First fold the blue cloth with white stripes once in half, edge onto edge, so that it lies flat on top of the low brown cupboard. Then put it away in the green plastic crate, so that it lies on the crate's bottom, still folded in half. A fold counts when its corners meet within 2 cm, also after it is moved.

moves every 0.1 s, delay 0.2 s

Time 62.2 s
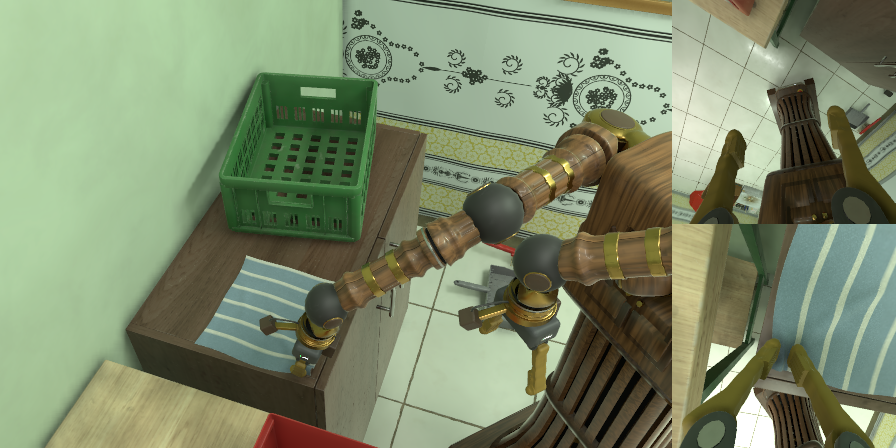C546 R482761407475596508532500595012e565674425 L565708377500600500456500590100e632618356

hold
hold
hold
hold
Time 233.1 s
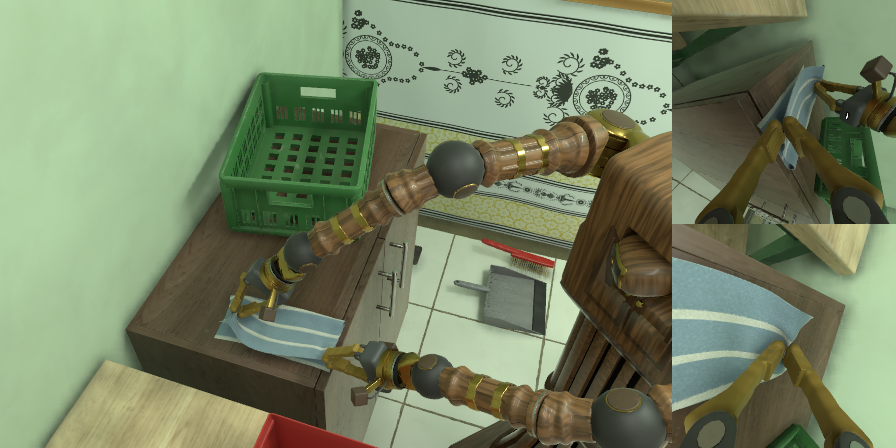C546 R450754434437578501426440531002e552670445 L495755408420542543463409520001e600699350

R503506502 L503505499
R503506502 L503506499
R503505502 L503505499
R503504502 L504504499
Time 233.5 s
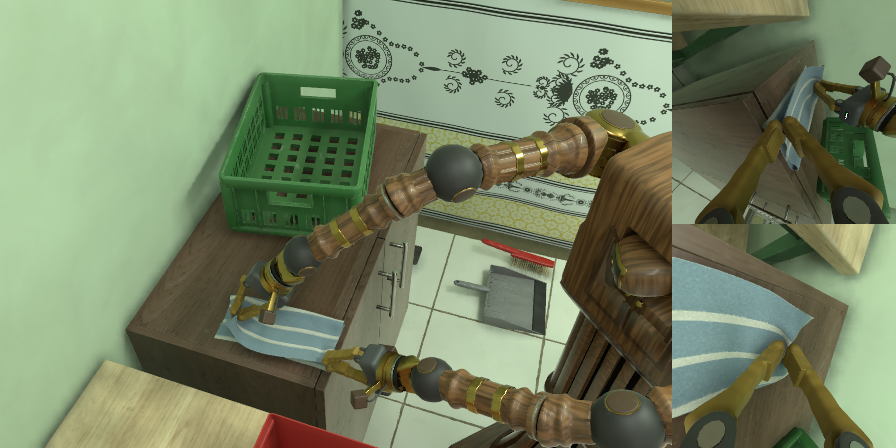C546 R450757434437578501426440531002e552673445 L494757407420542543463409520001e601701350

L504502500
hold
hold
hold
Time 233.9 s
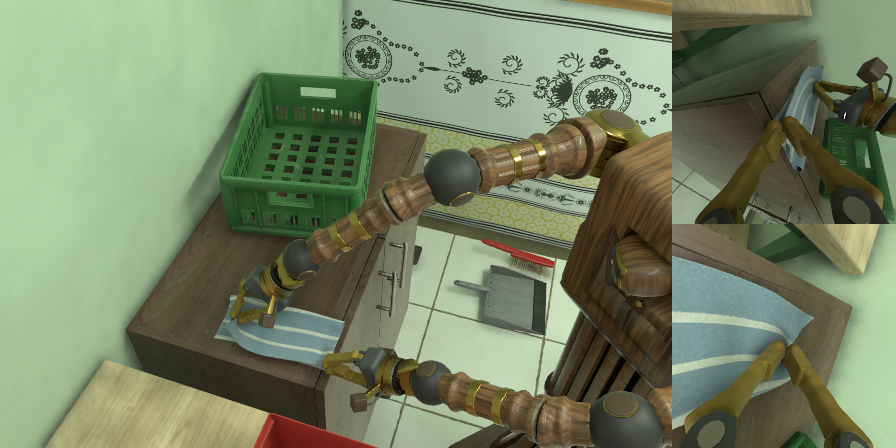C546 R449758434437578501426440531002e552674446 L494758407420542543463409520001e601702350

hold
hold
R505499503
hold
hold
R505498503
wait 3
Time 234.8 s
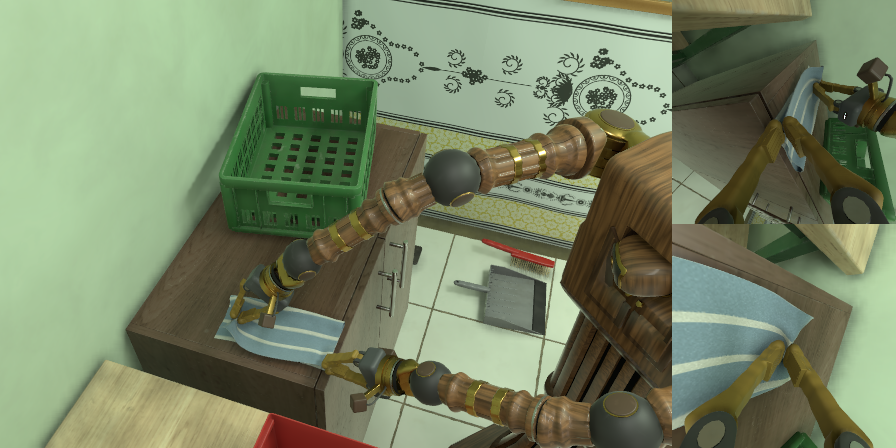C546 R450758434437578501426440531002e552674446 L494758407420542543463409520001e601703351

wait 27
R504498503
R504498504
R504497505 L504499501
R504497506
R504497505
R504497505 L504499501
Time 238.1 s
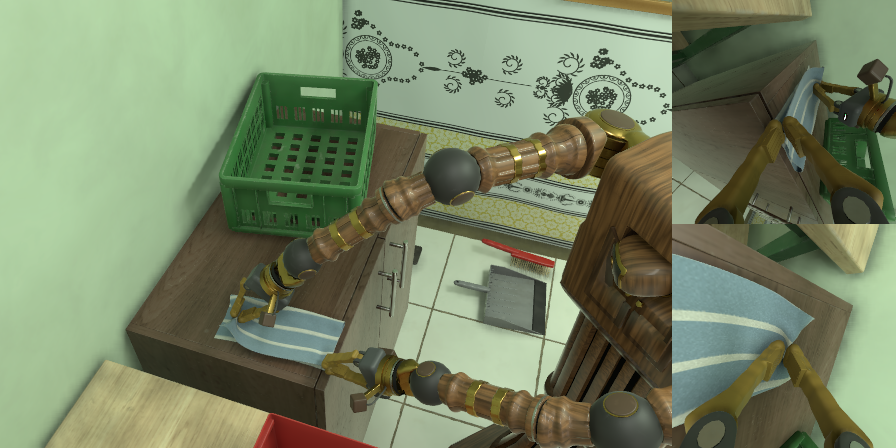C546 R450758435437578501426440531002e552674446 L494758407420542543463409520001e601702351

hold
hold
hold
hold
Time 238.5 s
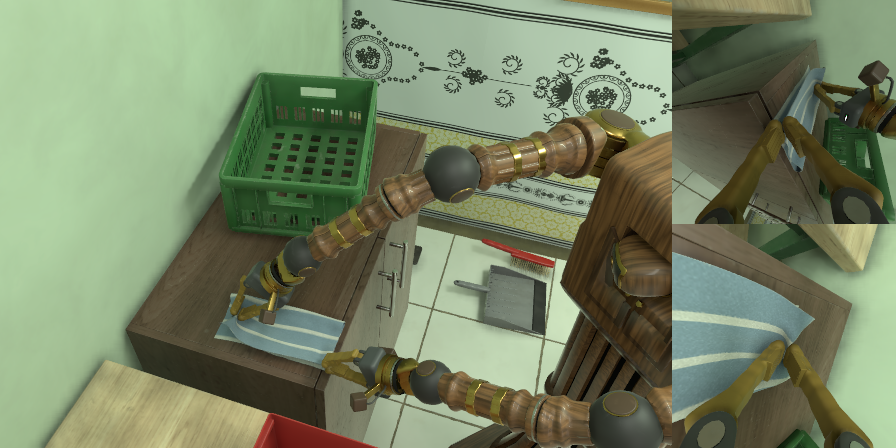C546 R450758436437578501426440531002e551673446 L494758407420542543463409520001e601702351

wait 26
L504497500500500499511
L504495500
L503494501
L504497501500500500500
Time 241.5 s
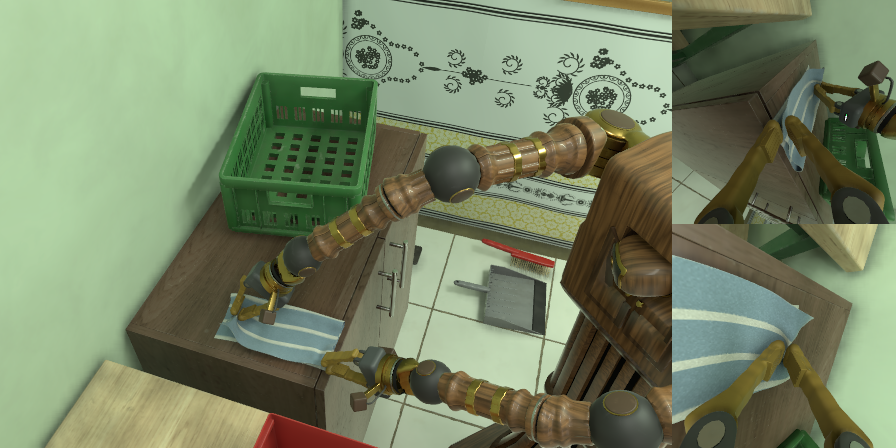C546 R450758436437578501426440531002e551673446 L494758407420542543463409520012e601701351

L505499500
L507500498
L509500496
L513499494
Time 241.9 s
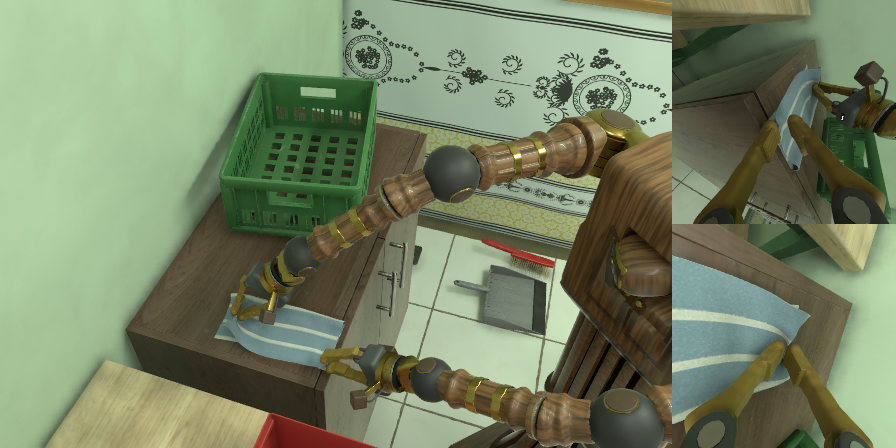C546 R450758436437578501426440531002e551673446 L495757407420542543463409520012e601701350

L518496492
L522493490500500500504
L524486488
L525480489500500500506
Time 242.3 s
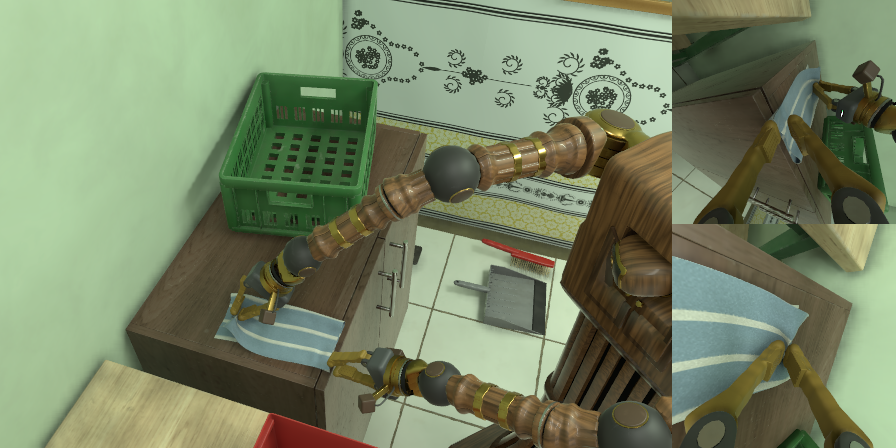C546 R450758436437578501426440531002e551673446 L499756405420542543463409520014e603699343

L521476491
L516478494
L509485497
L505492499
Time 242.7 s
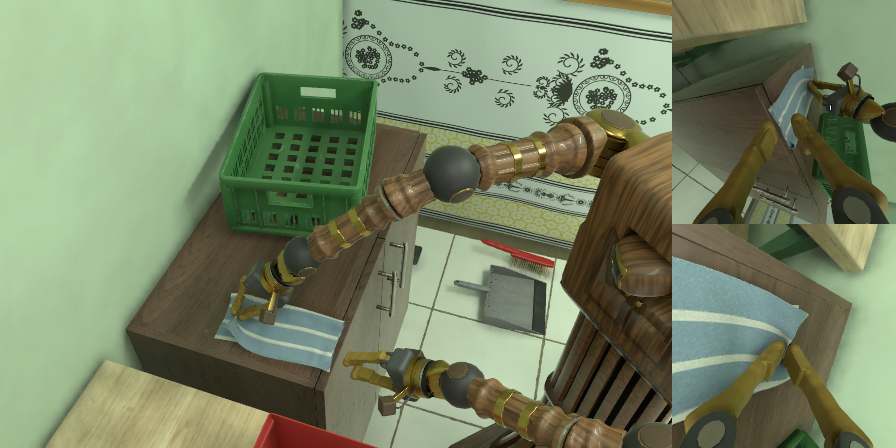C546 R450758435437578501426440531002e551673446 L506750401420542543463409520020e605694335

hold
hold
hold
hold
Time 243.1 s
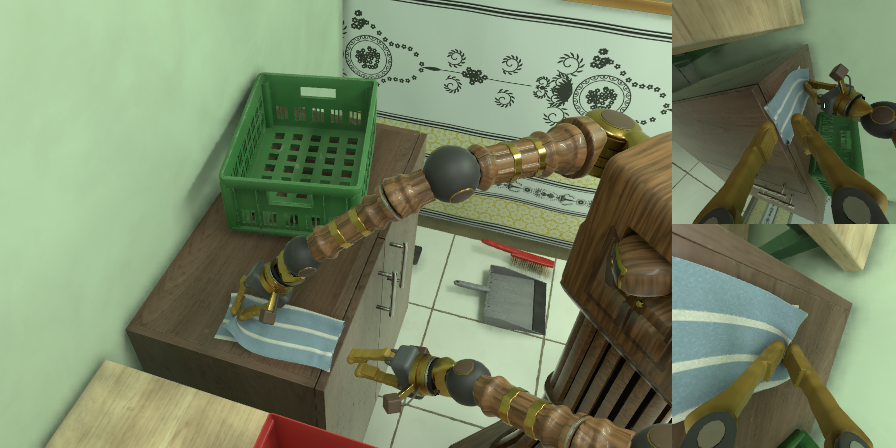C546 R450758436437578501426440531002e551673446 L507747400420542543463409520020e606691333

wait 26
R503497502500500500510
R503496503500500500523
R502495503
R502494503499500500508
R502494503
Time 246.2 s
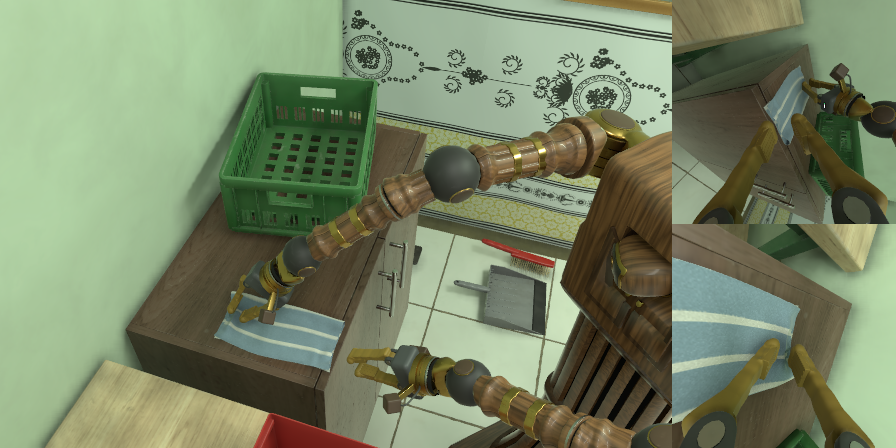C546 R449757436438578501426440531025e551673447 L507747400420542543463409520020e606691333

R502493503
R502491503
R501487503
R502480503
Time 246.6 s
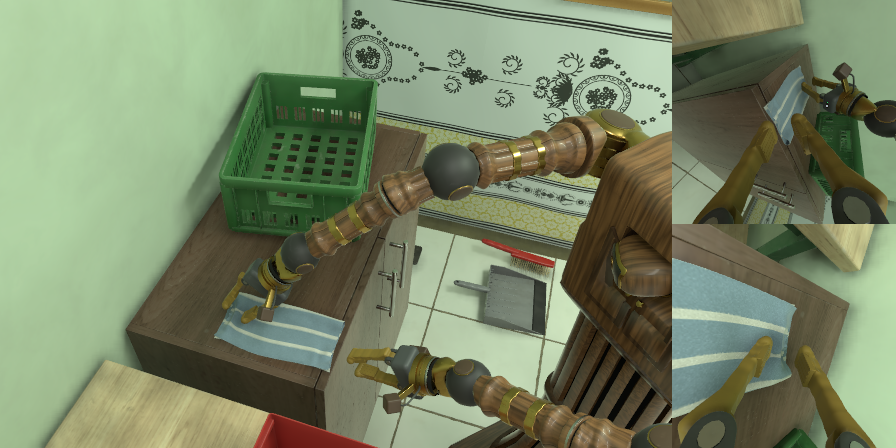C546 R449756436438578500426441531030e551672448 L507747401420542543463409520020e606691333

R504474503500500500505
R510470501
R516469499500500500508
R519471497
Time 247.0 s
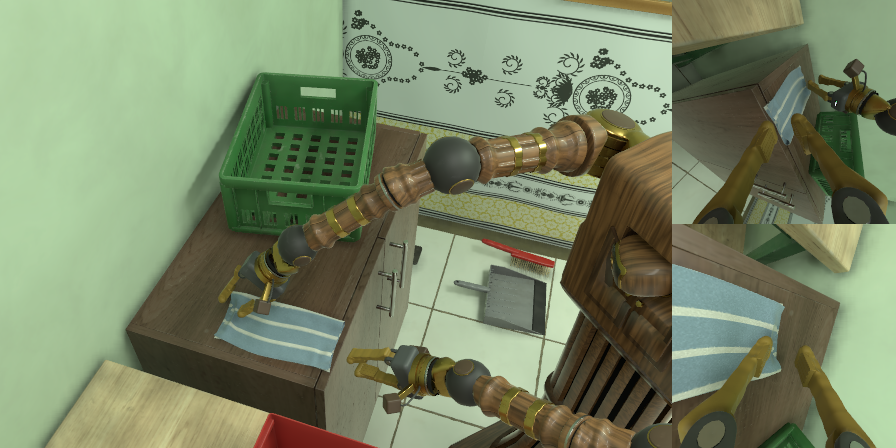C546 R448750436437578500426441531032e552669448 L507747400420542543463409520020e606691333

R519476496
R515486498
R509493500
hold
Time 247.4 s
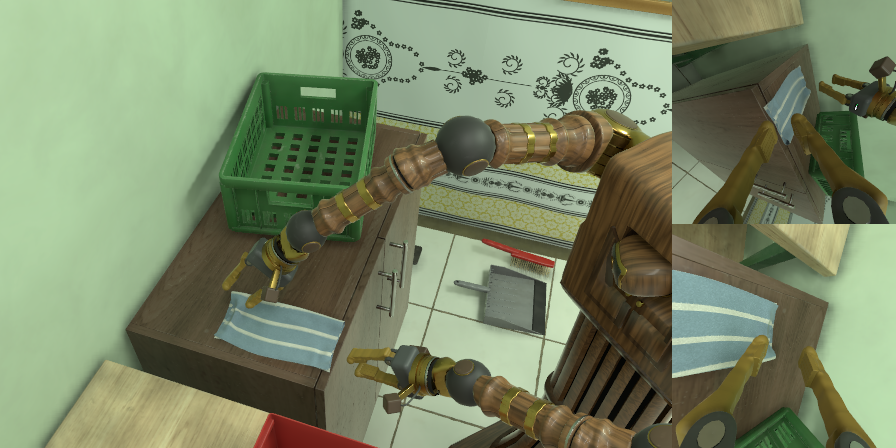C546 R454740434437578500426441531040e557656446 L507747400420542543463409520020e606691333

hold
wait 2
R502499501
hold
R502499500
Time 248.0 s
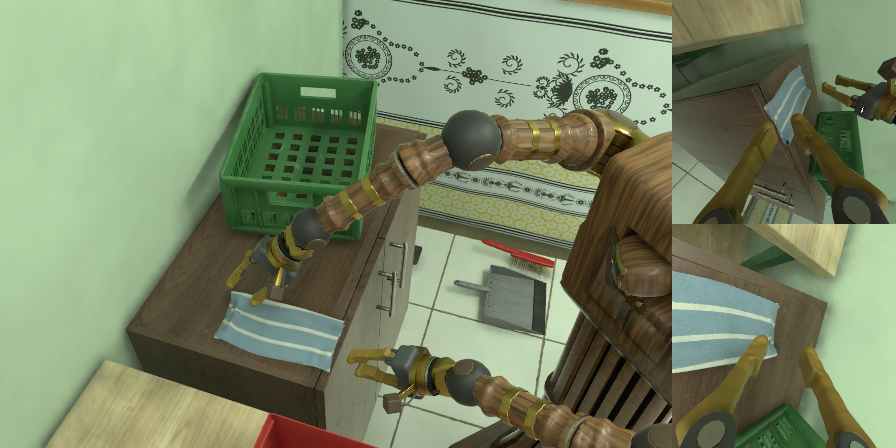C546 R455739434438578500426441531040e557655446 L507747400420542543463409520020e606691333

hold
hold
hold
R507499500502501499500 L507495497499499499503
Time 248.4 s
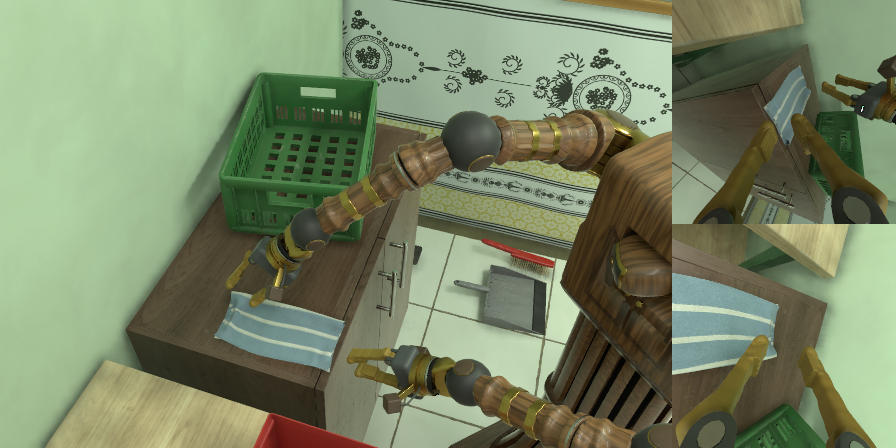C546 R454739434438578500426441531040e557655445 L507747400420542543463409520020e606691333

R513499498504501498503 L514490494497499498506
R521499495507502496500 L523481488496499497500
R527500493509503495500 L531475483494499496505
R533501491510504494500 L536470479493498495500
R538503489510504493506 L539468477492498494504
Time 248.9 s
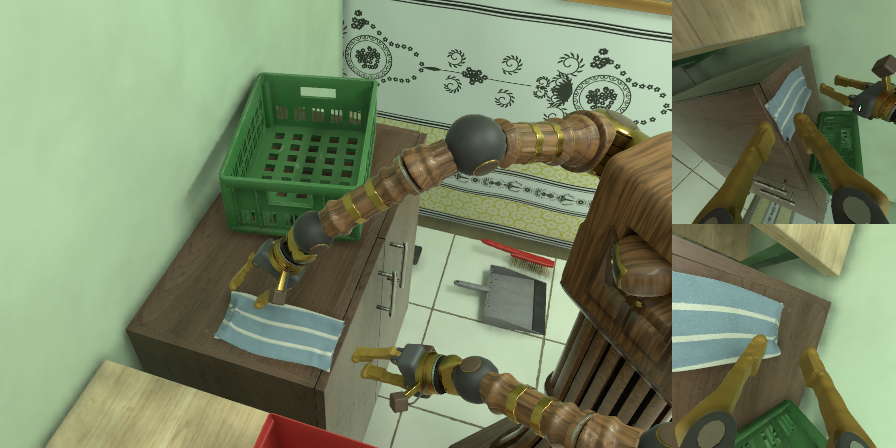C546 R458739432440580505424442529043e561655439 L512743398421545541461411523029e608680329

R540504488509503493500 L540466475492497493500
R539505488507502494500 L538467477492497493500
R528504492e502514489 L527477484
R515502497502501498500e492512503 L515489492
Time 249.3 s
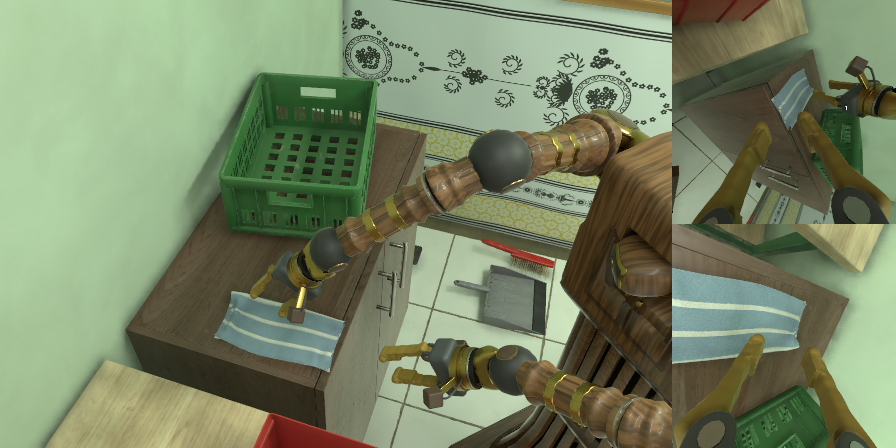C546 R471741428447583517421445526049e569653428 L525731389423554534454416529035e615657325

Re482510515
Re479509520
Re478510521
Re479511521 L502500501
